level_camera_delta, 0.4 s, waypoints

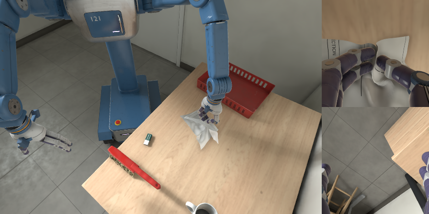R -417 600 275, 0 100 -2, 99 0 13, 126, tips 0 -75 146, 12 74 147, -12 74 147. L 206 728 474, 0 100 0, 67 0 -74, 2, tips 0 10 143, 12 -8 145, -12 -10 145. Camera 799, -1 80 61, 100 2 0

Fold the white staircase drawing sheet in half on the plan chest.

R500500499500500500500 L500494500500500500498t500497498i500502499m500502499
